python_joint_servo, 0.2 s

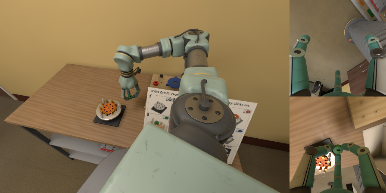R joints 85 78 -96 117 -126 97 42, 378 -418 120, 0 0 -100, -85 53 0, 23, tips 0 -18 146, 17 10 146, -18 10 146. L joints 112 60 -75 122 -119 146 -79, 346 291 384, 0 0 -100, 0 -100 0, 142, tips 0 82 147, 71 -41 147, -71 -41 147. Torso joints 443. Base. Head -58 48. Camera 67 -68 627, 35 -57 -74, -85 -53 0
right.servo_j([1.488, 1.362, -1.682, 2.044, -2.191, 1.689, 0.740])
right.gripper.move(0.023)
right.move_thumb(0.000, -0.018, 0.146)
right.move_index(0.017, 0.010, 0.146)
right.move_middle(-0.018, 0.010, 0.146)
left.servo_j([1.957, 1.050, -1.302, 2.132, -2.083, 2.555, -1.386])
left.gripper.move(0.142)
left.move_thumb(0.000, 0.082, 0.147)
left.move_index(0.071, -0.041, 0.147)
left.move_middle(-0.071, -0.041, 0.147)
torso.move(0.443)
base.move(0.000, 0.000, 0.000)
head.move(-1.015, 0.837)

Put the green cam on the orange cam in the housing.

right.servo_j([1.524, 1.178, -1.708, 1.982, -2.176, 1.686, 1.055])
right.gripper.move(0.008)
right.move_thumb(0.000, -0.013, 0.145)
right.move_index(0.011, 0.006, 0.144)
right.move_middle(-0.011, 0.007, 0.144)
left.servo_j([1.965, 1.049, -1.304, 2.128, -2.082, 2.560, -1.391])
torso.move(0.441)
head.move(-1.013, 0.837)
